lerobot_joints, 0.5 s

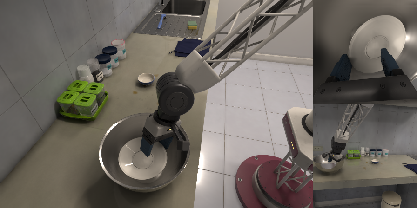R joints -31 4 37 89 15 31 55, 745 458 85, 22 29 -93, 56 75 36, 68. Camera 638 800 592, 21 -71 -68, -97 -26 -2
{"j1.pos": -30.6, "j2.pos": 4.4, "j3.pos": 37.5, "j4.pos": 88.5, "j5.pos": 15.5, "j6.pos": 30.8, "j7.pos": 55.4, "grip.pos": 72}

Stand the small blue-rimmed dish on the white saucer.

{"j1.pos": -30.8, "j2.pos": 5.4, "j3.pos": 35.9, "j4.pos": 88.2, "j5.pos": 10.7, "j6.pos": 35.6, "j7.pos": 59.8, "grip.pos": 81}
